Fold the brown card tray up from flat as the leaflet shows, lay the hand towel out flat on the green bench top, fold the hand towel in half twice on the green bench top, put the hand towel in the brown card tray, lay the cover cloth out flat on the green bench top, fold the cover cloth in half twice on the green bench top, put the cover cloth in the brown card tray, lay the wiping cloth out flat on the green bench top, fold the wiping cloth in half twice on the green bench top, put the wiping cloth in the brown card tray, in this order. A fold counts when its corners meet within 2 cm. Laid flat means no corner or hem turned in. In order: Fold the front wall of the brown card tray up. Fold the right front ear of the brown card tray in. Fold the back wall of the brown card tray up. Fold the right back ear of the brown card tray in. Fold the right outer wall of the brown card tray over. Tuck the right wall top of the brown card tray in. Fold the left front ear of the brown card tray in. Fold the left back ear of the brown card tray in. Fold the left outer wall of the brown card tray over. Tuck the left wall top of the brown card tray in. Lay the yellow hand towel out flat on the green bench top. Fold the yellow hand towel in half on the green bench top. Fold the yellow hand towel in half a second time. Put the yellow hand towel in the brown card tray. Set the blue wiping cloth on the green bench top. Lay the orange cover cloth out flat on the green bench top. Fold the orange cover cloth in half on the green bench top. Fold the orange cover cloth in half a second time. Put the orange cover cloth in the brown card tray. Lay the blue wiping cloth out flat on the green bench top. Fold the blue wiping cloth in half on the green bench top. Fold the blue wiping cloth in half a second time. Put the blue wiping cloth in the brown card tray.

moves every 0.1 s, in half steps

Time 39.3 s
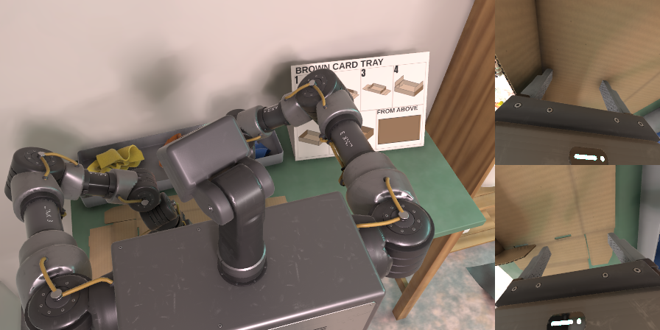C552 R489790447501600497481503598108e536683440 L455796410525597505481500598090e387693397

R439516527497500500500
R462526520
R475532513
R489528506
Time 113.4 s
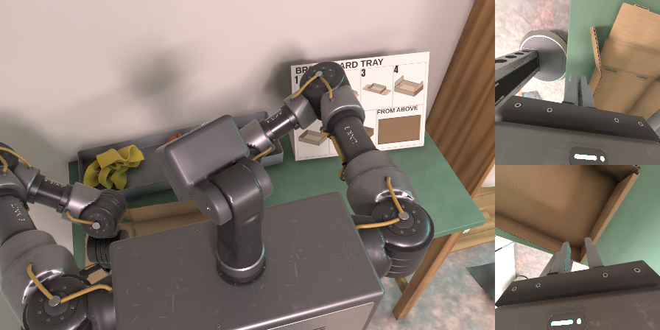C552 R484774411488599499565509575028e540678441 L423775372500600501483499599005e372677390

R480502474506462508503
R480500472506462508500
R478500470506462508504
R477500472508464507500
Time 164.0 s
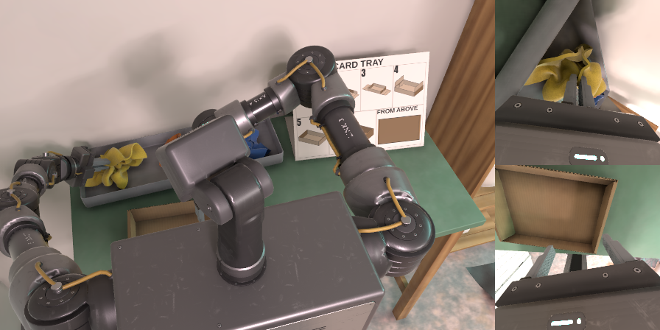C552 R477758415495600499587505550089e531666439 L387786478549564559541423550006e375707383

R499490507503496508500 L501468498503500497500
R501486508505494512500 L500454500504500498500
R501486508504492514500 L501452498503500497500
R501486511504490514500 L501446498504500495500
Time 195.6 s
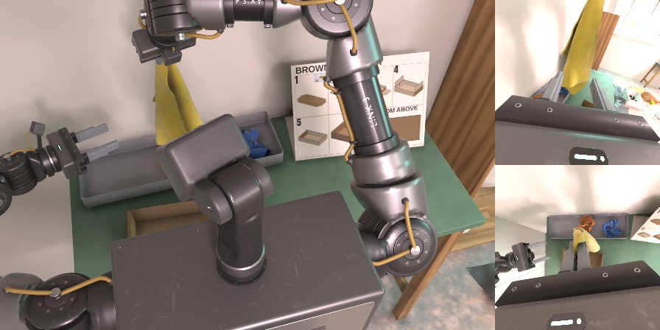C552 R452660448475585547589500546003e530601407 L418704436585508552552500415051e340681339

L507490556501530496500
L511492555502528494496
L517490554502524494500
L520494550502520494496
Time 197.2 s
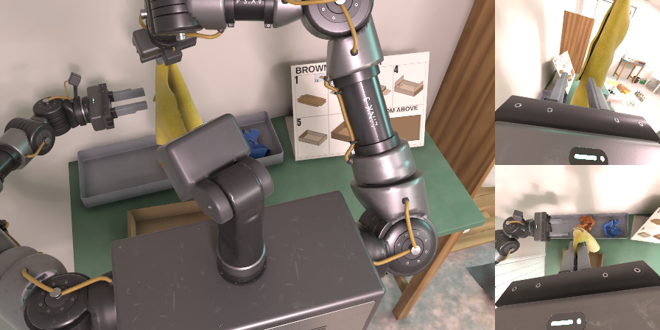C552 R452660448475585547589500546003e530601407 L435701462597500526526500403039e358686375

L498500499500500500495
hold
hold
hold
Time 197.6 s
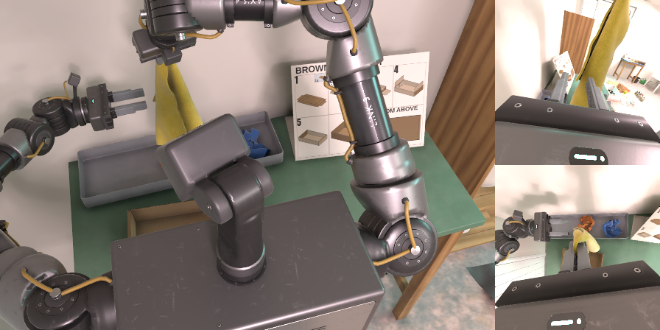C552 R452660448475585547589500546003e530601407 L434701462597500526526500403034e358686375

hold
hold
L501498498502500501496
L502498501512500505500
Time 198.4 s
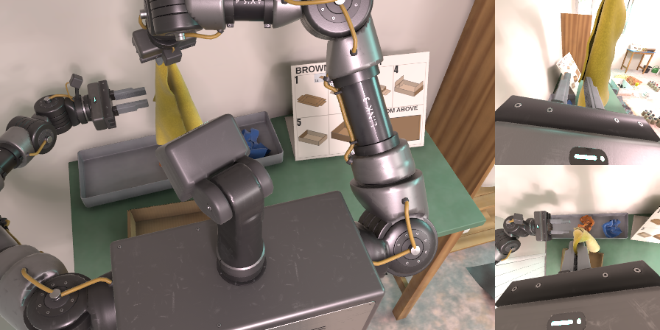C552 R452660448475585547589500546003e530601407 L436701463597500526525520405026e359685376

L526500510509500502500
L532498509
L533498508
L532498506
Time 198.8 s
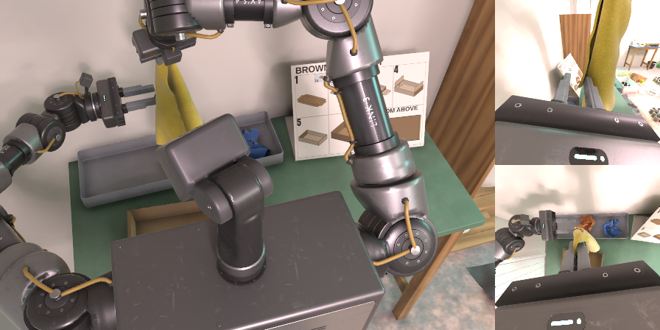C552 R452660448475585547589500546003e530601407 L441701465597500526525524406026e362685379

L527498505
hold
hold
L500500500
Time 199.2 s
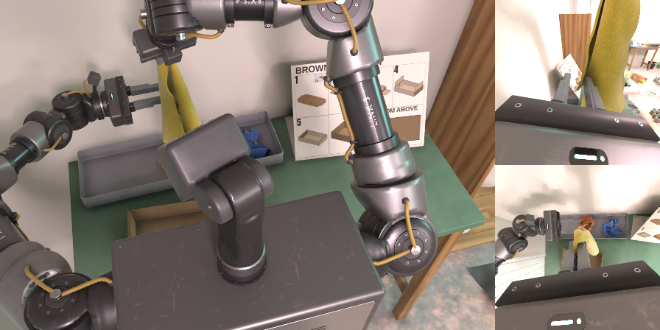C552 R452660448475585547589500546003e530601407 L445701466597500526525524406026e363685381

hold
hold
hold
hold
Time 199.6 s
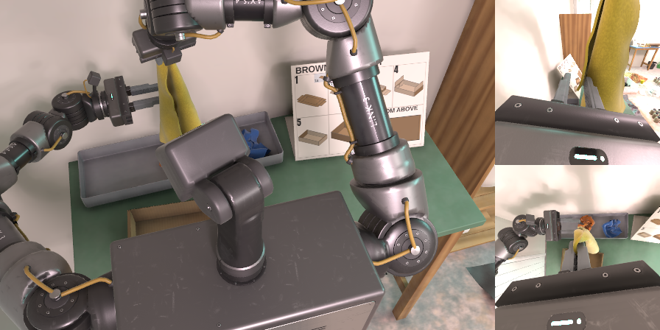C552 R452660448475585547589500546003e530601407 L445701466597500526525524406026e363685381

hold
hold
hold
hold
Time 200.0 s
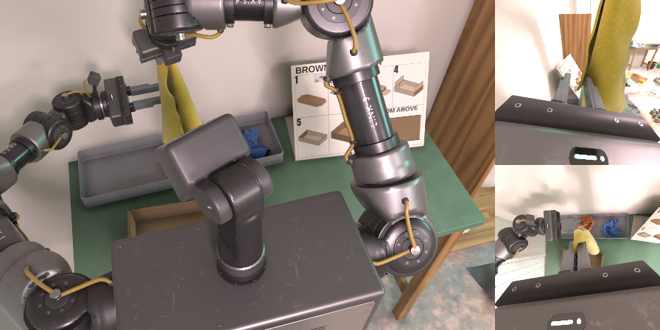C552 R452660448475585547589500546003e530601407 L445701466597500526525524406026e363685381

hold
hold
hold
hold
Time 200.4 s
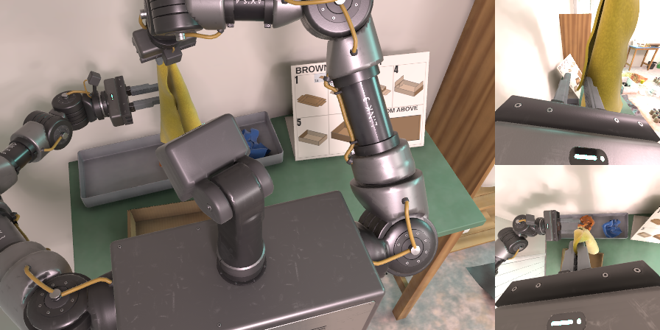C552 R452660448475585547589500546003e530601407 L445701466597500526525524406026e363685381

hold
hold
hold
hold
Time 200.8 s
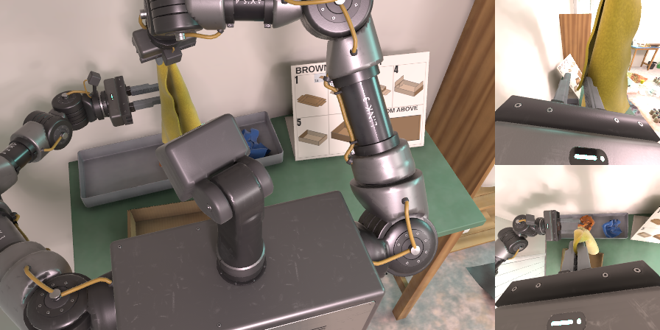C552 R452660448475585547589500546003e530601407 L445701466597500526525524406026e363685381

hold
hold
hold
hold
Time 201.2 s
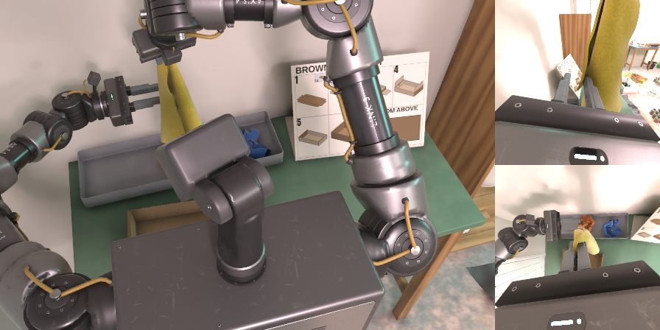C552 R452660448475585547589500546003e530601407 L445701466597500526525524406026e363685381

hold
L503500500500500500490
L504500501500500500482
L506500502
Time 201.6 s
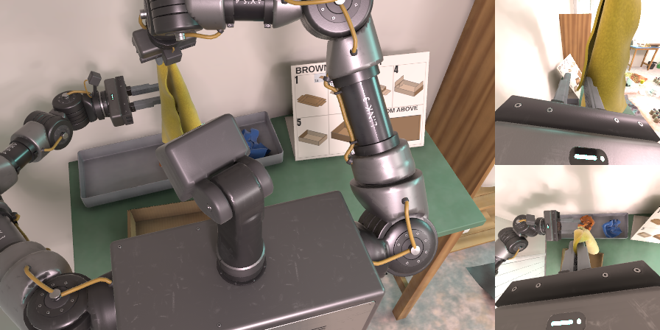C552 R452660448475585547589500546003e530601407 L445701466597500526525524406021e364685381

L504502501
hold
hold
L500498500500500500495
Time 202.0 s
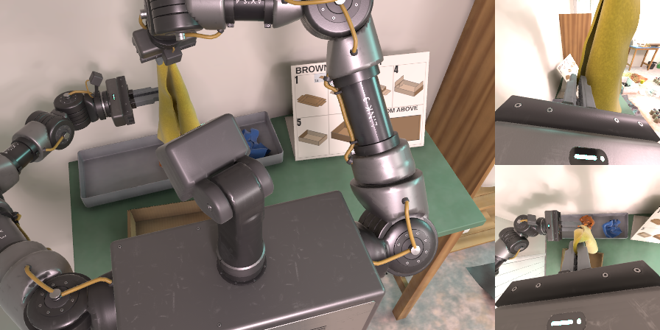C552 R452660448475585547589500546003e530601407 L446701466597500526525524406006e364686381

hold
hold
hold
hold
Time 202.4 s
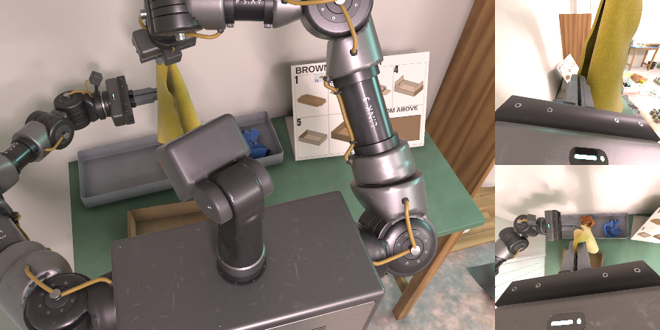C552 R452660448475585547589500546003e530601407 L446701466597500526525524406003e364685381

hold
hold
hold
hold
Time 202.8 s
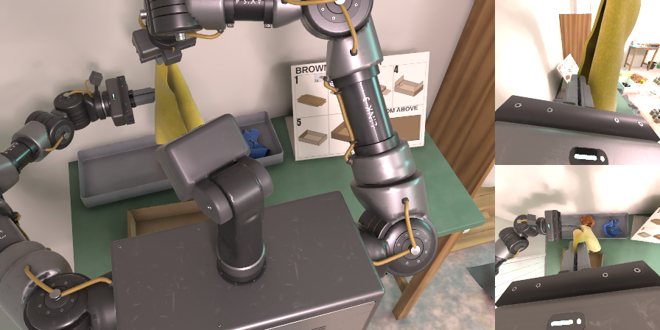C552 R452660448475585547589500546003e530601407 L446701466597500526525524406003e364685381

hold
hold
hold
hold
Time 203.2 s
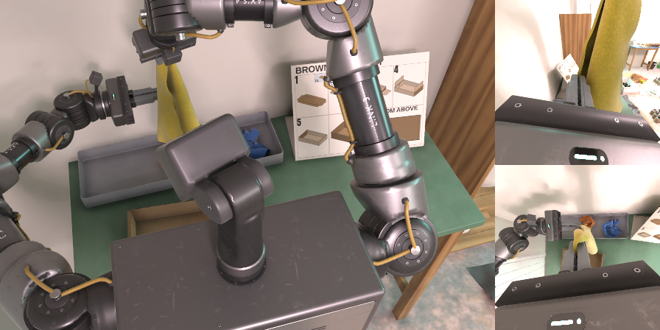C552 R452660448475585547589500546003e530601407 L446701466597500526525524406003e364685381

hold
hold
hold
hold
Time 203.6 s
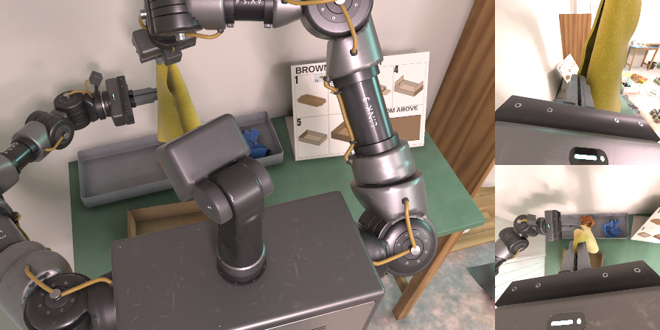C552 R452660448475585547589500546003e530601407 L446701466597500526525524406003e364685381

hold
hold
hold
hold
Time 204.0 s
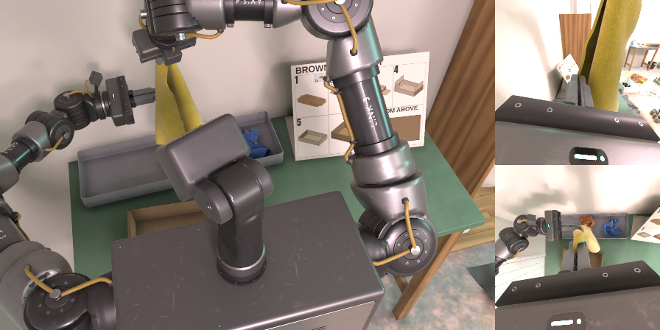C552 R452660448475585547589500546003e530601407 L446701466597500526525524406003e364685381

hold
hold
hold
hold
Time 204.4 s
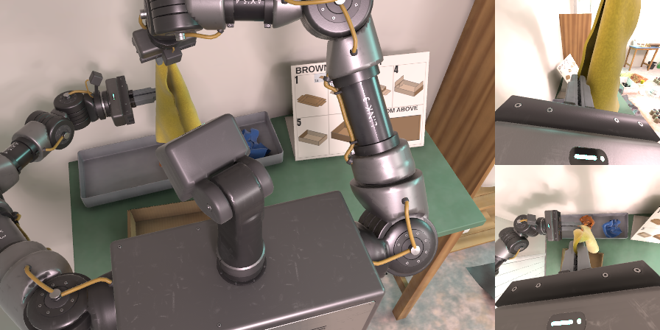C552 R452660448475585547589500546003e530601407 L446701466597500526525524406003e364685381

hold
hold
hold
hold
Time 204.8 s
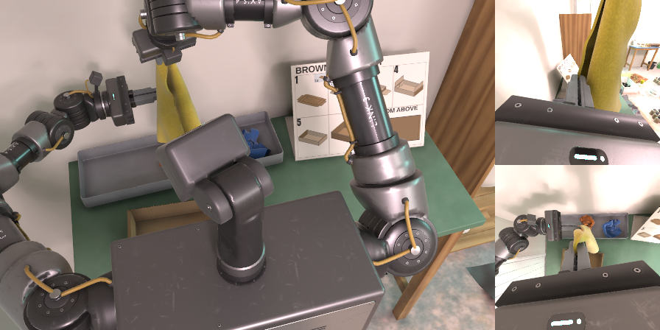C552 R452660448475585547589500546003e530601407 L446701466597500526525524406003e364685381

hold
hold
hold
hold
hold
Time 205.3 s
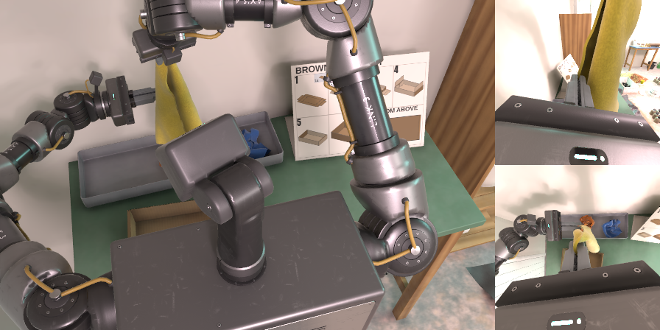C552 R452660448475585547589500546003e530601407 L446701466597500526525524406003e364685381

R505502497500496497500 L501498493499500504500
R511506496498490496500 L499496486498498509500
R515510495500486494500e520496504 L499492483495498512500e482460490
R517510493500486494500 L500492482494500513500
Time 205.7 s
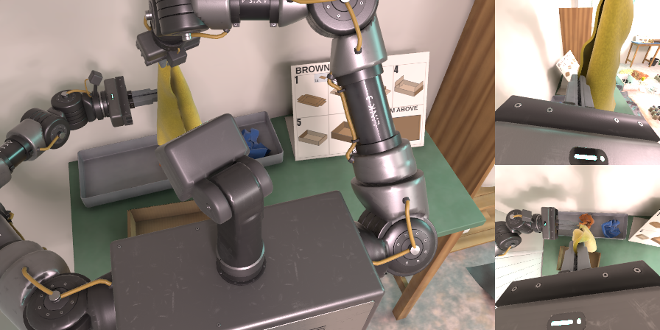C552 R454662448475586545585498552003e532601408 L445700464596506527525523406003e362681380

R519512493500484494500 L503490479494500516500
R522514496497482495500 L501492474493498518500
R524516494498476493500 L500490473493498520500
R526516491498474493500 L499490470492498522500
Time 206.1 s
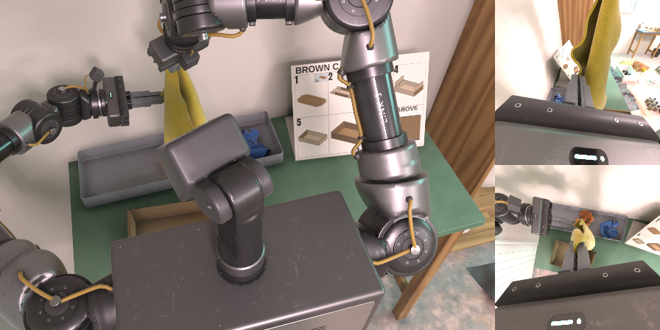C552 R458665446472587540577495564003e538602410 L445698459594519528524522405003e358672377

R529518488501470493500 L502484467490498523500
R530520487499468492500 L502484464489496525500
R533520486499466492500 L503482463489496528500
R536522489498464493500 L500484460489496531500
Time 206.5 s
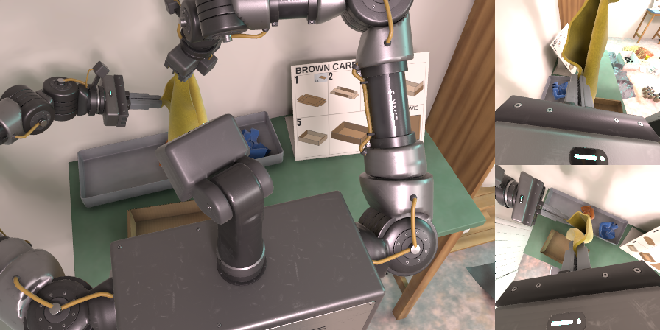C552 R465669444469589534561491579003e547603414 L446695452588537529523519405003e356660373

R539524489500462494500 L499484459488494532500
R539524489500460494500 L500484457488494532500
R540524487501460496500 L501482456488494532500
R540526487501458496500e558516513 L503482454488494532500
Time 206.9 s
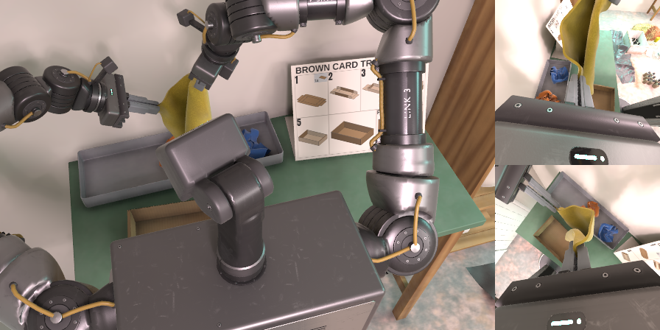C552 R472673442465590526540489591003e558606418 L445692444578555529523517404003e356646369

R540526487503460497500 L501484456488492532500
R539524489503462497500 L501484459489492531500
R536524489501464498500 L500484463491492529500
R532522488501466498500 L502486464492494527500e531436492
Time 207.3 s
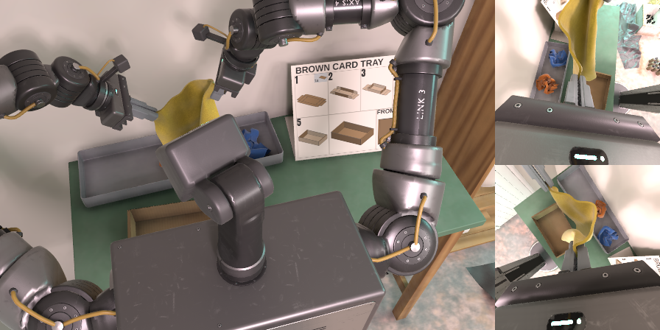C552 R480679439460590516511487599003e569610420 L445689435561574529526516405003e360633367

R529520491503468500500 L498490469495494524500
R526518491503470500500 L497490470494494522500
R523516491502474501500 L495490472493494520500
R521514491502478501500 L500492473494494519500
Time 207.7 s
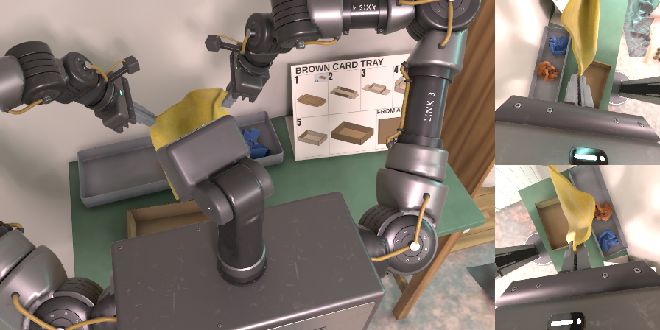C552 R485683438457590510492485599003e576614421 L445687429548583528528516405003e366623365

R519514493502480501500 L498492477496494517500
R518512494502482501500 L500492482495496515500
R517510496502484501500 L500492482497496513500
R514508496502486501500 L499494483496496510500
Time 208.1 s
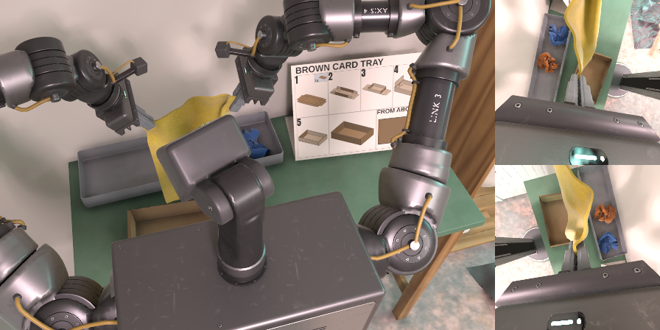C552 R489685437455589506480484597003e582617422 L445685425538588528529517406003e370617365

L499496489498498506500
hold
R498500499500498500500
hold
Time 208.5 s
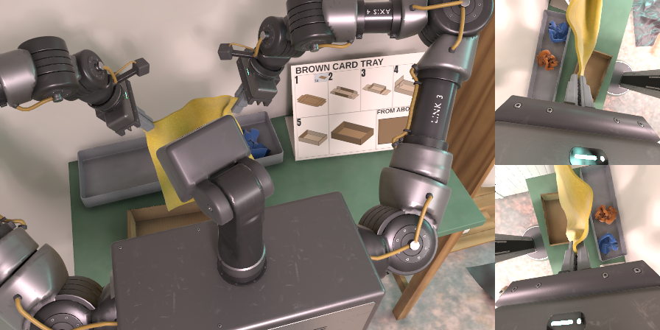C552 R489685436455589505478484596003e583618422 L445685424536589527529517406003e371615365

hold
hold
hold
hold
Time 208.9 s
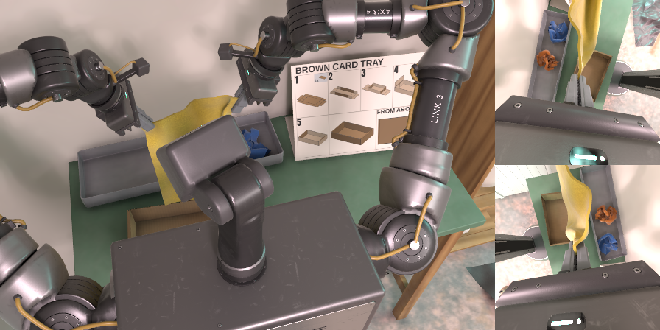C552 R490685436455589505478484596003e583618422 L445685425536589527529517406003e371615365

hold
hold
hold
hold
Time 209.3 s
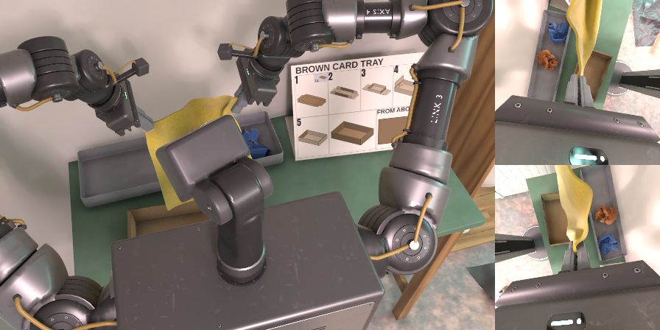C552 R489685436455589505478484596003e583618422 L445685425537589527529517406003e371615365

hold
hold
hold
hold
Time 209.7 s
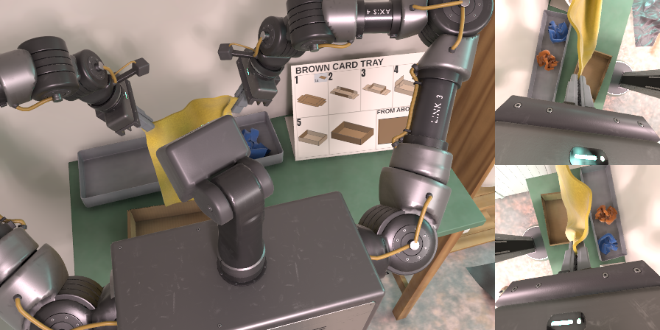C552 R489685436455589505478484596003e583618422 L445685425537589527529517406003e371615365

hold
hold
hold
hold
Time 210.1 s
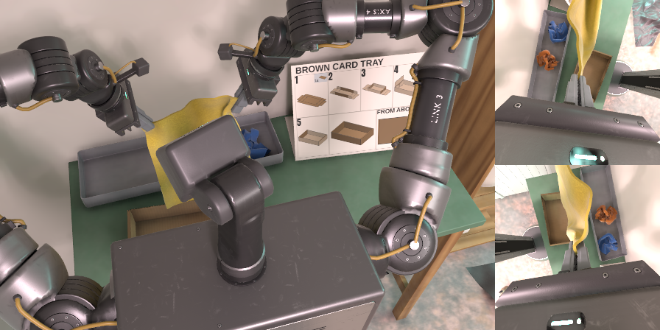C552 R489685436455589505478484596003e583618422 L445685425537589527529517406003e371615365

hold
hold
hold
hold
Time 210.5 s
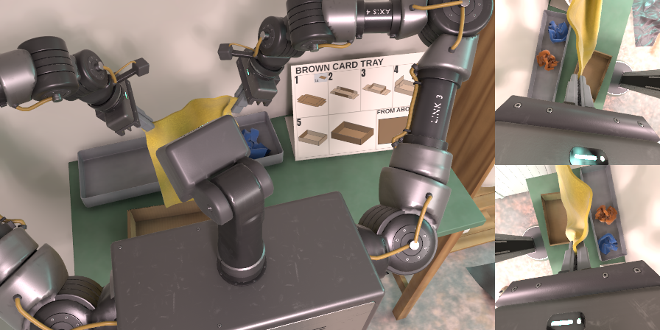C552 R489685436455589505478484596003e583618422 L445685425537589527529517406003e371615365

hold
hold
hold
hold
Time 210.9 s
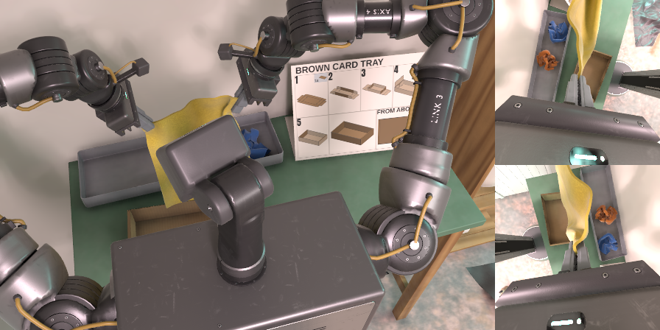C552 R489685436455589505478484596003e583618422 L445685425537589527529517406003e371615365

hold
hold
hold
hold
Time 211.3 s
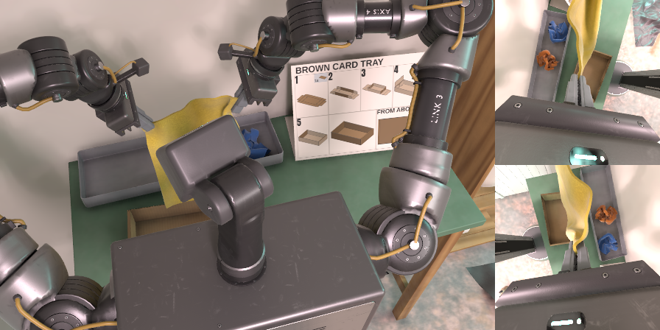C552 R489685436455589505478484596003e583618422 L445685425537589527529517406003e371615365

hold
hold
hold
hold
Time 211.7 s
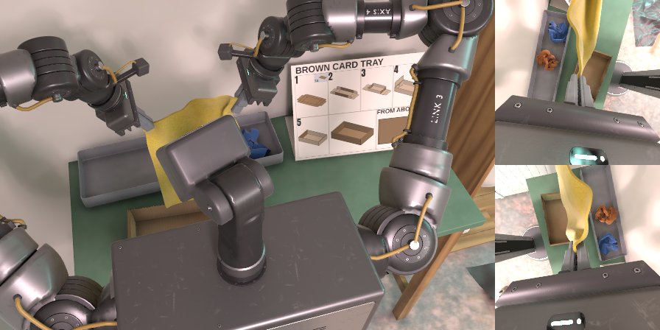C552 R489685436455589505478484596003e583618422 L445685425537589527529517406003e371615365

hold
hold
hold
B500500504
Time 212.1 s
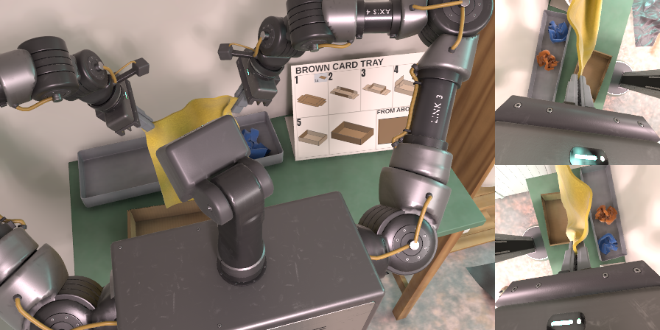C552 R489685436455589505478484596003e583618422 L445685425537589527529517406003e371615365

B500500512
B500500521
R496500499 L496500499 B500500529
B500500536
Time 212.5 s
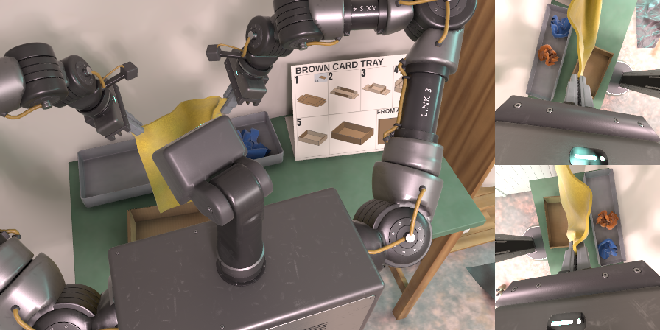C552 R484685436455589502473484595003e577618427 L440685422535589529534517407003e369615358

L496500499500498500500 B500500544
B500500551
L500500497 B500500558
B500500564
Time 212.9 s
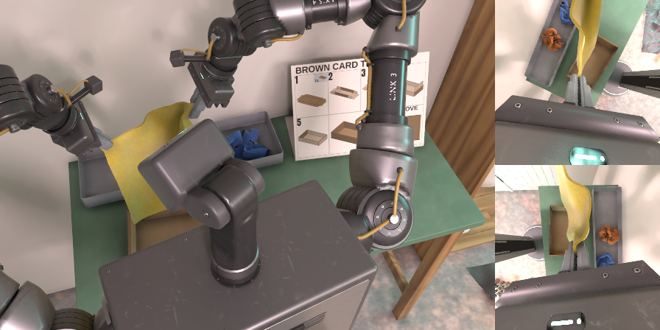C552 R464685432455589495458484589003e561618437 L423685411529589534549517414003e364615339

B500500569
R497500497 B500500574
B500500579
B500500583
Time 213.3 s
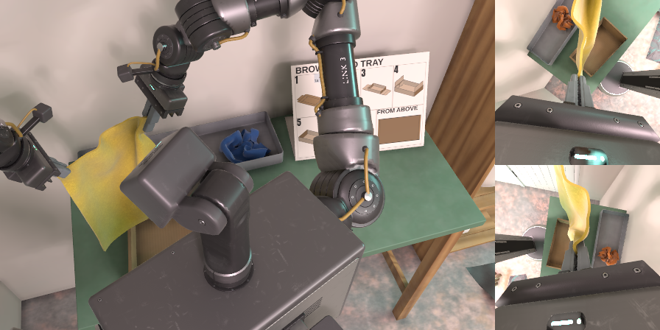C552 R442686423457589487442484580003e534618447 L406685395523589539564517425003e362615311

R500498497 L500498497 B500500585
L500498497 B500500587
R501498498502498501500 B500500588
B500500588
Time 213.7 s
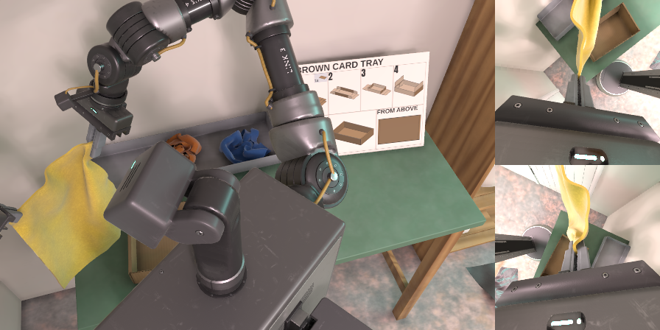C552 R415685404462589476422483560003e500618452 L387685366511589544582517445003e367615278

B500500588
B500500588
B500500586
B500500583
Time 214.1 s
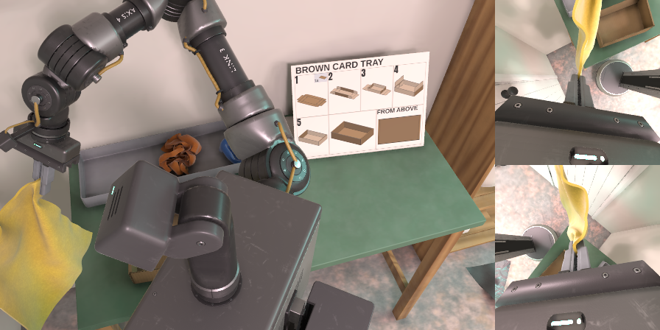C552 R395685380469589467410483539003e467618448 L378685337500589545593517467003e380615246

B500500580
B500500575
R503500500500500500500 B500500570
B500500565
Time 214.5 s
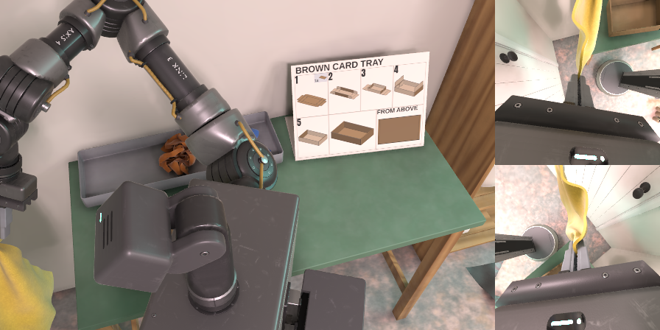C552 R384686357477589461403483520003e439618438 L376685311490589544598517488003e398615222

B500500560
R500498503 B500500554
L500500503 B500500546
B500500540
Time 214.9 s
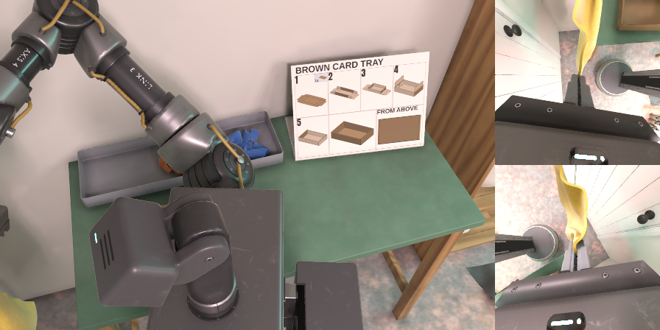C552 R379685340483589458402483505003e420618427 L378685294484589543599517502003e414615208

B500500531
R502500504 B500500523
B500500515
R502500504500500500500 L500500503
